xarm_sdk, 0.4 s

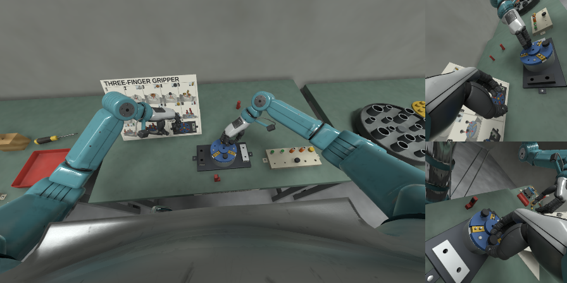R 429 -119 102, 1 -1 -100, -25 97 -1, 26, tips 15 26 124, 24 67 125, 6 67 125. L 466 139 171, 0 0 -100, -65 76 0, 30, tips 15 -24 124, 24 -70 125, 6 -69 125. Base. Camera 96 -6 650, 53 -4 -85, -8 -100 0
right.set_servo_cartesian([428.7, -119.4, 102.2, -179.3, 0.5, -165.7])
right.set_gripper_position(230)
right.move_thumb(14.7, 26.2, 124.2)
right.move_index(23.6, 67.1, 125.4)
right.move_middle(6.5, 67.3, 124.8)
left.set_servo_cartesian([465.8, 138.8, 171.3, -179.8, 0.0, -139.8])
left.set_gripper_position(268)
left.move_thumb(15.3, -24.1, 124.4)
left.move_index(23.9, -69.5, 125.3)
left.move_middle(6.4, -69.2, 125.0)
base.move(0.0, 0.0, 0.0)

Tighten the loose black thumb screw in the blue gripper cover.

right.set_servo_cartesian([428.3, -117.9, 102.5, -179.7, -0.2, -112.5])
right.set_gripper_position(133)
right.move_thumb(14.8, 32.3, 124.2)
right.move_index(23.6, 60.8, 125.4)
right.move_middle(6.5, 61.6, 124.9)
left.set_servo_cartesian([465.9, 138.9, 171.4, -179.8, 0.0, -139.8])
left.move_thumb(15.3, -23.8, 124.4)
left.move_index(23.9, -69.8, 125.3)
left.move_middle(6.4, -69.7, 125.2)
